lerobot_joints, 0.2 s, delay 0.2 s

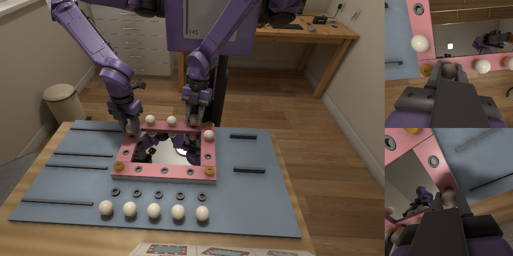R joints 118 50 40 115 -66 -68 86, 442 -239 895, 0 0 -100, -20 -98 0, 34. L joints 132 -12 45 119 -80 -37 119, 368 -27 898, 29 -5 -96, -19 -98 0, 34. Torso joints 790. Base. Camera 920 18 1398, -71 -6 -70, -11 99 3
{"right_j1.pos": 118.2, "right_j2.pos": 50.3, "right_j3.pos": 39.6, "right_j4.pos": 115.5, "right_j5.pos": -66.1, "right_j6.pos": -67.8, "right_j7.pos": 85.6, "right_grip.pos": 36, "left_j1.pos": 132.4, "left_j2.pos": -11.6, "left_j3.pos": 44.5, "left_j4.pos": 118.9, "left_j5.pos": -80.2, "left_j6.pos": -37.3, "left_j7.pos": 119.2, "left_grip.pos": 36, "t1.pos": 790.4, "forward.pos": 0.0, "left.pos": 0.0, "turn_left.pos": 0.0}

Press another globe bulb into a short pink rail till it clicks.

{"right_j1.pos": 118.2, "right_j2.pos": 50.3, "right_j3.pos": 39.7, "right_j4.pos": 115.0, "right_j5.pos": -65.9, "right_j6.pos": -67.8, "right_j7.pos": 85.1, "right_grip.pos": 28, "left_j1.pos": 132.0, "left_j2.pos": -12.0, "left_j3.pos": 44.5, "left_j4.pos": 118.2, "left_j5.pos": -79.8, "left_j6.pos": -37.4, "left_j7.pos": 118.8, "left_grip.pos": 28, "t1.pos": 790.4, "forward.pos": 0.1, "left.pos": 0.0, "turn_left.pos": 0.0}
